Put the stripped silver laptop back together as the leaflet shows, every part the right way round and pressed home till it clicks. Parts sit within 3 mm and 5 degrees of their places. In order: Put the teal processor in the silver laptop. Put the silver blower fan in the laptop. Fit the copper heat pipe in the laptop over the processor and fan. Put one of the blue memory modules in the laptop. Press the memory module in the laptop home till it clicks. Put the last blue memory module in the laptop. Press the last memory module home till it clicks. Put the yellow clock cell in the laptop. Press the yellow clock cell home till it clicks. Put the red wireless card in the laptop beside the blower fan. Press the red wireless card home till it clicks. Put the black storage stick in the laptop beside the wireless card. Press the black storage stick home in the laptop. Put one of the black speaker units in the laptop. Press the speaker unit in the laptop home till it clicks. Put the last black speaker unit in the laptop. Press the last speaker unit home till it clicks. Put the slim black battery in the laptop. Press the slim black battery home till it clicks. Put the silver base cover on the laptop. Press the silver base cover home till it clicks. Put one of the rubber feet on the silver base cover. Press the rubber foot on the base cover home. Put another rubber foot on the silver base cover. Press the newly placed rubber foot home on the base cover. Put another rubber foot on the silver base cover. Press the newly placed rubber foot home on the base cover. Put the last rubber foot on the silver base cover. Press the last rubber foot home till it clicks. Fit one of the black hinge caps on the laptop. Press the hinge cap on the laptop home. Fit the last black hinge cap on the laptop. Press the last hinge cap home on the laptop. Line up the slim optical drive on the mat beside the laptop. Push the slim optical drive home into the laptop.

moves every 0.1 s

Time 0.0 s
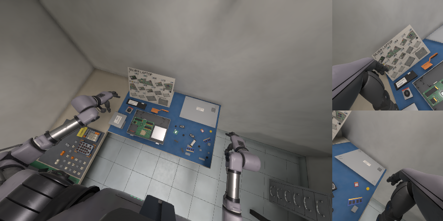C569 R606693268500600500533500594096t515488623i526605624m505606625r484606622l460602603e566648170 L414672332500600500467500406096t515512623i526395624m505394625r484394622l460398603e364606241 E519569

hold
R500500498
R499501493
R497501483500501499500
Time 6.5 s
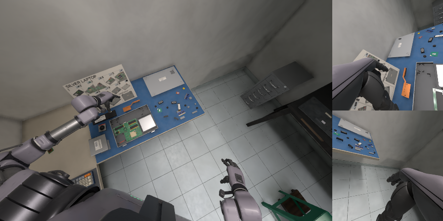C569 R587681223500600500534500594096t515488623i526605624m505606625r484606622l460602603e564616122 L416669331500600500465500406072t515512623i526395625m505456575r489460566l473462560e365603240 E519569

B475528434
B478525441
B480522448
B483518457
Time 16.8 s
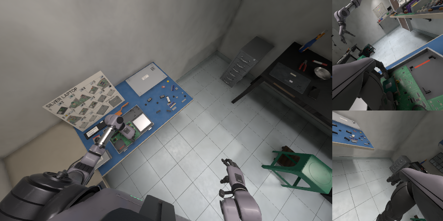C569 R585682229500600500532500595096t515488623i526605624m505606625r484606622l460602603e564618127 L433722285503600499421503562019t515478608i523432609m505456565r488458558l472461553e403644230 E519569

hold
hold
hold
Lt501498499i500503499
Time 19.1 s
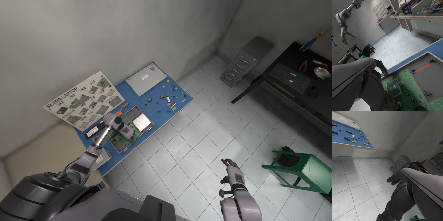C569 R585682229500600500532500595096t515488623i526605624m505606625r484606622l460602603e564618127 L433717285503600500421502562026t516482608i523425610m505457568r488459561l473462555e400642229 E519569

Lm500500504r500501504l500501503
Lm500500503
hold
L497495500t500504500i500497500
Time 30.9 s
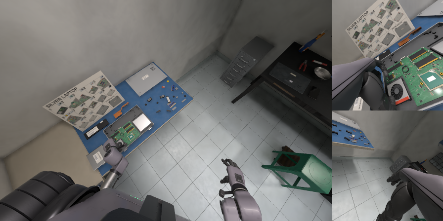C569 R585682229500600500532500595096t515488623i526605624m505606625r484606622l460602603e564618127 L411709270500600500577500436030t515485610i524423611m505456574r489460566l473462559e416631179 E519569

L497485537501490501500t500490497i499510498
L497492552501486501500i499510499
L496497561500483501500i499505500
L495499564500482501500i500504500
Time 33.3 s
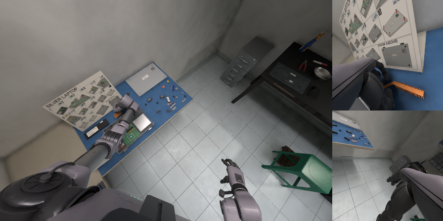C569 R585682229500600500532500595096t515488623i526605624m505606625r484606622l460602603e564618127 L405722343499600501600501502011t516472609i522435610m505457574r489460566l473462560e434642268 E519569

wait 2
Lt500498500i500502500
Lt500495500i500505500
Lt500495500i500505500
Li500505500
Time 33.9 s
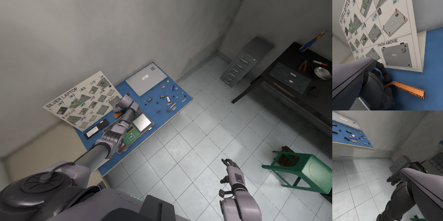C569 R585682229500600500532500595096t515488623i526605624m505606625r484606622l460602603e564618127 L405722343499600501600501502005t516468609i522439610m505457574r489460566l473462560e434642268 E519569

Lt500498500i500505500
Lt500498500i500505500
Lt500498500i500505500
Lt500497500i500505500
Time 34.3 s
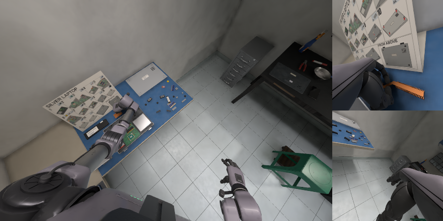C569 R585682229500600500532500595096t515488623i526605624m505606625r484606622l460602603e564618127 L405722343499600501600501502000t516466609i522445610m505457574r489460566l473462560e434642268 E519569

Lt500496500i500500499
Lt500496500
Lt500498498i499504498m500500499r500500499l500500499
Lt501496497i500508497m500500497r500500497l500500498
Lt501495497i499509496l500500497
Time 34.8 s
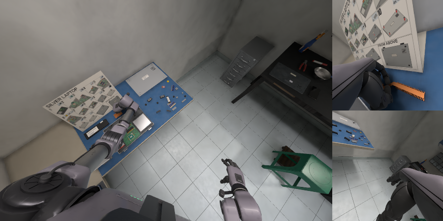C569 R585682229500600500532500595096t515488623i526605624m505606625r484606622l460602603e564618127 L405722343499600501600501502000t515463608i521447609m505456573r489460565l473462559e434642268 E519569

L500498500t501498499i500504498m500500497r500500497
L501495500m500500497r500500497l500500498
L500491500m500500497l500499498
L500487500t501496498i500504498r500499498
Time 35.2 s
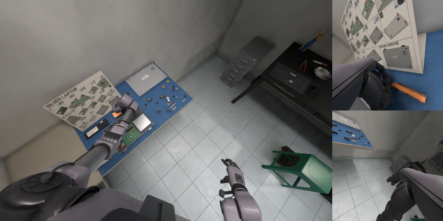C569 R585682229500600500532500595096t515488623i526605624m505606625r484606622l460602603e564618127 L405720343499600501600501502000t516463608i521449609m505456569r489460561l473462555e433643267 E519569

L499483500
L500482500t501494498i500504498m500500499r500499499l500499499
L500488500t501493497i500505498m500499498r500499498l500499498
hold
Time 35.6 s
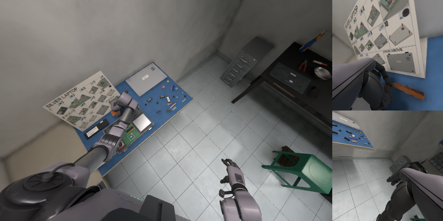C569 R585682229500600500532500595096t515488623i526605624m505606625r484606622l460602603e564618127 L405714343499600501600501502000t515463609i521450609m505456567r488458559l472461554e431644264 E519569

Lt501492496i499506497m500499498r500499498l500500498
Lt501491495m500500498r500499498
L500498500
L501490498499503500500i500506496m500500498l500499499
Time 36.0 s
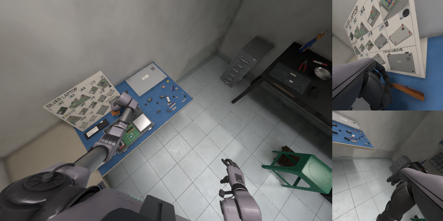C569 R585682229500600500532500595096t515488623i526605624m505606625r484606622l460602603e564618127 L405714343499600501600501502000t515463609i521450609m505456565r488457557l472461552e431644264 E519569

L502481494499508500500
L504481488499514500500
L505488482499521500500
L507495478498527500500
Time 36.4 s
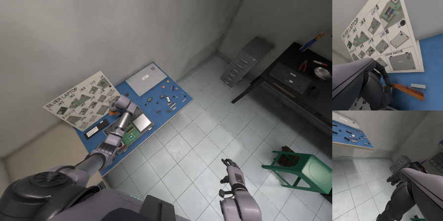C569 R585682229500600500532500595096t515488623i526605624m505606625r484606622l460602603e564618127 L407707337499600499598501478000t515463609i521450609m505455564r488457557l472460551e427647253 E519569

L507498475498531500500
L508499473498534500500
L508500472498535500500
L508500473498534499500
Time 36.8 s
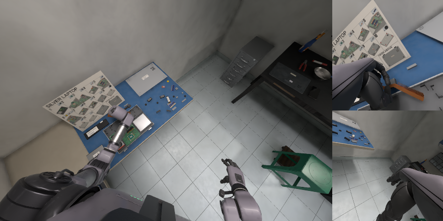C569 R585682229500600500532500595096t515488623i526605624m505606625r484606622l460602603e564618127 L410706327497600497577500436000t515463609i521450609m505455563r488457557l472460551e419649234 E519569

L508500474498534499500
L508501473498535498500
L509501473497534498500
L509500473497535498500t502490494i499506497m500500499r500500499l500500499
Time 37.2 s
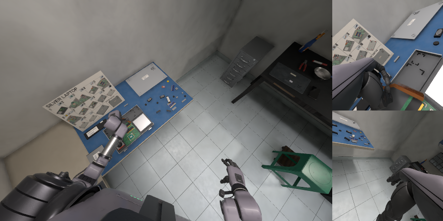C569 R585682229500600500532500595096t515488623i526605624m505606625r484606622l460602603e564618127 L413707317496600495543497410000t515463609i521450609m505455563r488457557l472460551e409645218 E519569

L509500474497534498500
L508501473497534497500
L508501473497534497500
L508500473497534496500
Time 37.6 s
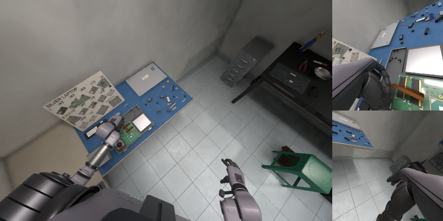C569 R585682229500600500532500595096t515488623i526605624m505606625r484606622l460602603e564618127 L417707304495600492489492401000t515463609i521450609m505455563r488457556l472460551e396638208 E519569

L508500474497534496500
L508500474497534496500
L508501473496534496500
L508501473496534496500
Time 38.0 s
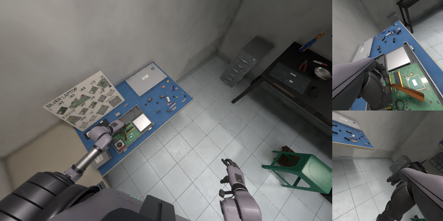C569 R585682229500600500532500595096t515488623i526605624m505606625r484606622l460602603e564618127 L420707294495599491449490414000t515463609i521450609m505455563r488457556l472460551e384628207 E519569

L508500473496535496500
L508500474496534496500
L508500474496534496500
L508501474496533496500
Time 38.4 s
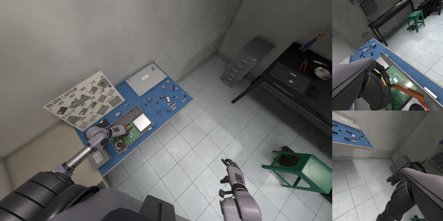C569 R585682229500600500532500595096t515488623i526605624m505606625r484606622l460602603e564618127 L424707282494599489412490454000t515463609i521450609m505455563r488457556l472460551e376621211 E519569

L508502474496534495500
L507505477496530495500
L506510481496526496500i500505498
L504518486496517498500
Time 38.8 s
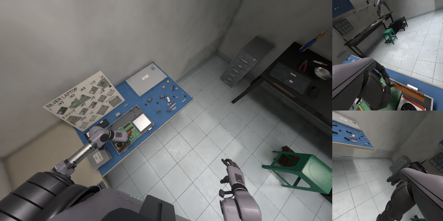C569 R585682229500600500532500595096t515488623i526605624m505606625r484606622l460602603e564618127 L427710273495599487400494493000t515463609i521450609m505455563r488457556l472460551e377623214 E519569

L503522492497511499500
L501516497
hold
L499501500500500500500
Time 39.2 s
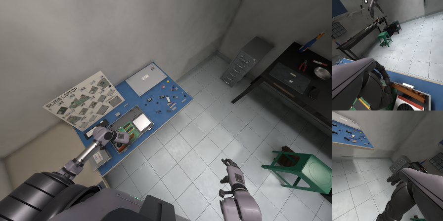C569 R585682229500600500532500595096t515488623i526605624m505606625r484606622l460602603e564618127 L428715271494599485400494500000t515463609i521450609m505455563r488457556l472460551e383629213 E519569

hold
hold
L500507500499497500500
L500514500499495500500t503489493
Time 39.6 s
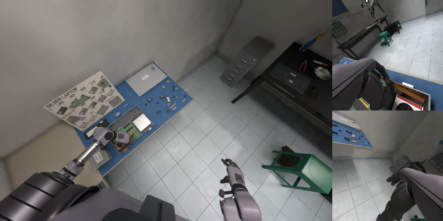C569 R585682229500600500532500595096t515488623i526605624m505606625r484606622l460602603e564618127 L427716271495599485400494499000t515463609i521450609m505455563r488457556l472460551e384630213 E519569

L501514499
L501510499
L500508499
L499506500
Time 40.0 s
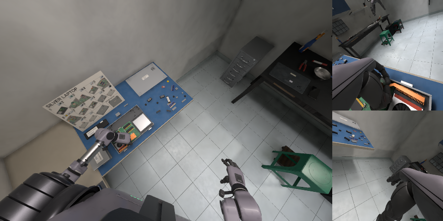C569 R585682229500600500532500595096t515488623i526605624m505606625r484606622l460602603e564618127 L428721271495599485400495495000t515462608i521448611m505455563r488457556l472460551e387632213 E519569

L499504500t503491495i499508495
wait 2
L500502500
L500501501
hold
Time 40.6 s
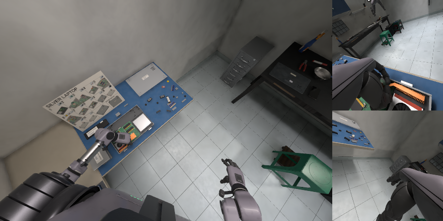C569 R585682229500600500532500595096t515488623i526605624m505606625r484606622l460602603e564618127 L428721271496599484400495496000t515462608i521448611m505455563r488457556l472460551e387632213 E519569

L499501502
L498501501
hold
L499501499
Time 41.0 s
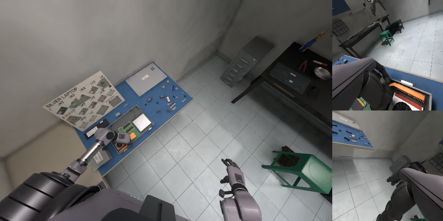C569 R585682229500600500532500595096t515488623i526605624m505606625r484606622l460602603e564618127 L427721271496599485400495496000t515462608i521447611m505455563r488457556l472460551e387632213 E519569

L499501498i499509494
L500501498
L501501498
L502501499
hold
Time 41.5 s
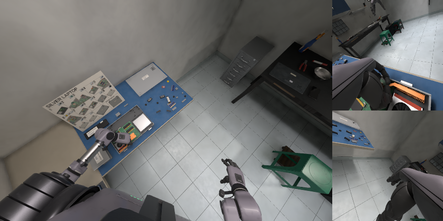C569 R585682229500600500532500595096t515488623i526605624m505606625r484606622l460602603e564618127 L428721271496599485400495495000t515462608i521448611m505455563r488457556l472460551e387632213 E519569

L501501500
L500501500
L500502500
L500504500
hold
Lt503492496i499510493
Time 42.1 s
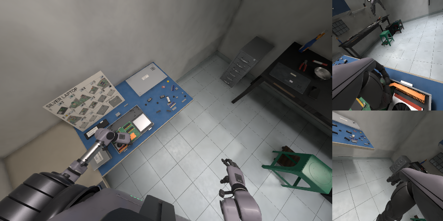C569 R585682229500600500532500595096t515488623i526605624m505606625r484606622l460602603e564618127 L428721271496599484400495496000t515462607i521448611m505455563r488457556l472460551e387632213 E519569

hold
hold
L500502501
L500501501
L500501502
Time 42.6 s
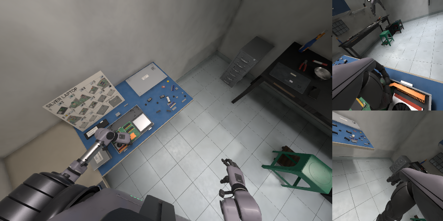C569 R585682229500600500532500595096t515488623i526605624m505606625r484606622l460602603e564618127 L428721271496599484400495496000t515463607i521448611m505455563r488457556l472460551e387632213 E519569

hold
L499501502
L498501501
L498501500
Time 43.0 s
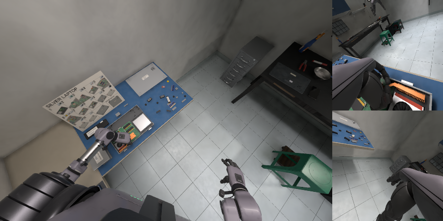C569 R585682229500600500532500595096t515488623i526605624m505606625r484606622l460602603e564618127 L427721272496599485400495496000t515463608i521448611m505455563r488457556l472460551e387632213 E519569

L498501498
L499501497
L500501497
L501501497
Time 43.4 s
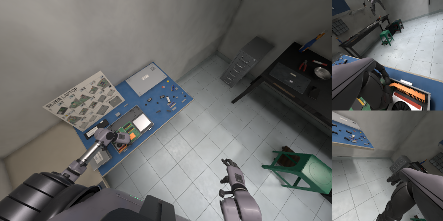C569 R585682229500600500532500595096t515488623i526605624m505606625r484606622l460602603e564618127 L427721271495599485400495495000t515463608i521448611m505455563r488457556l472460551e387632213 E519569

L502501497
L503501498
L503501500
hold
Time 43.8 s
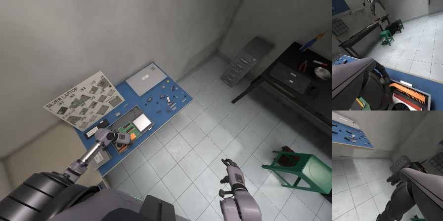C569 R585682229500600500532500595096t515488623i526605624m505606625r484606622l460602603e564618127 L428721271495599485400495496000t515463608i521448611m505455563r488457556l472460551e387632213 E519569

L502501501
L501501501
L500501501
L499502501t503492497i499510492
L499503501
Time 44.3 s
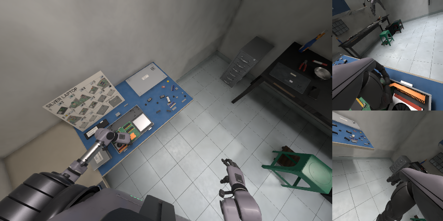C569 R585682229500600500532500595096t515488623i526605624m505606625r484606622l460602603e564618127 L428721271496599484400495496000t515463608i521448611m505455563r488457556l472460551e387632213 E519569

hold
L500503500
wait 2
Lt502496499i500505497
Lt500499500i500499500
Lt500501500
Li500499500
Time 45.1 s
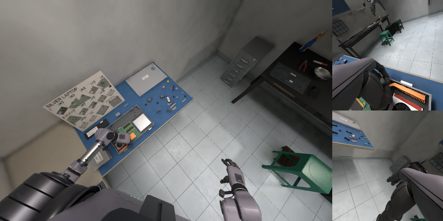C569 R585682229500600500532500595096t515488623i526605624m505606625r484606622l460602603e564618127 L428721271496599484400495496000t515463608i521448610m505455563r488457556l472460551e387633213 E519569

Lt500502500i500498500
Lt500502500i500497501
Lt500506500i501493501m500500501
Lt500504500i501489501m500501505r500502505l500501504
Lt500502501i501489502m500501506r500501505l501502506
